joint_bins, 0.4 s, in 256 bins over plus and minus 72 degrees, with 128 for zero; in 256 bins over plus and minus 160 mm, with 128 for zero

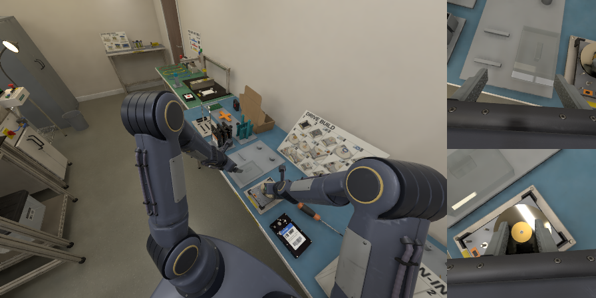R joints -34 52 -13 111 25 -9 147, 506 23 57, 49 28 -82, 50 -87 0, 39. L joints -10 24 -26 124 107 15 40, 492 234 126, 61 -22 -76, -35 -94 0, 101. Torso joints 579. Camera 44 41 735, 61 34 -72, 49 -87 0

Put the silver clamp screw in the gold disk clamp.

120 112 111 135 135 140 126 46 128 128 128 128 128 128 128 235 128
